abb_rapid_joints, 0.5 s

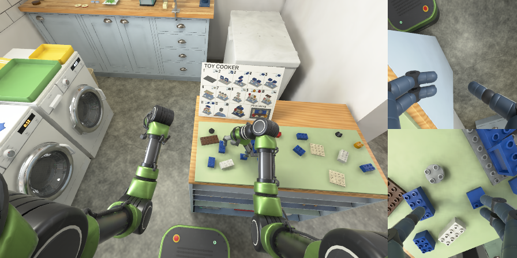R joints 0 6 103 36 -91 120, 525 -160 61, 0 0 -100, -40 -92 0, 90, tips 0 -54 145, 12 53 147, -12 53 147. L joints -7 9 102 -36 -93 -120, 542 226 75, 0 0 -100, 49 87 0, 44, tips 0 31 129, 12 -30 130, -12 -30 131. Torso joints 711. Base. Camera 104 6 826, 56 5 -83, 9 -100 0
T_ROB_R: MoveAbsJ [0.5,6.4,103.3,36.2,-91.2,119.7], vmax, fine, tool0;
T_ROB_R: g_MoveTo 89.7;
T_ROB_R: Set_thumb [0.0,-54.0,145.3];
T_ROB_R: Set_index [11.5,52.8,146.6];
T_ROB_R: Set_middle [-11.5,52.8,146.9];
T_ROB_L: MoveAbsJ [-7.4,9.2,102.4,-36.5,-93.3,-120.0], vmax, fine, tool0;
T_ROB_L: g_MoveTo 43.7;
T_ROB_L: Set_thumb [0.0,31.1,129.5];
T_ROB_L: Set_index [11.5,-29.6,130.4];
T_ROB_L: Set_middle [-11.5,-29.7,130.6];
Set_torso [711.5];
Set_base [0.0,0.0,0.0];

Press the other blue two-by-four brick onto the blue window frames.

T_ROB_R: MoveAbsJ [-6.1,15.0,91.6,39.0,-95.8,108.9], vmax, fine, tool0;
T_ROB_R: g_MoveTo 46.8;
T_ROB_R: Set_thumb [0.0,-31.1,145.3];
T_ROB_R: Set_index [11.5,30.3,146.6];
T_ROB_R: Set_middle [-11.5,31.4,146.9];
T_ROB_L: MoveAbsJ [-7.4,9.1,102.5,-36.5,-93.3,-120.0], vmax, fine, tool0;
T_ROB_L: g_MoveTo 44.0;
T_ROB_L: Set_thumb [0.0,31.3,129.5];
T_ROB_L: Set_index [11.5,-29.7,130.3];
T_ROB_L: Set_middle [-11.5,-29.6,130.4];
Set_base [0.0,-0.1,0.0];
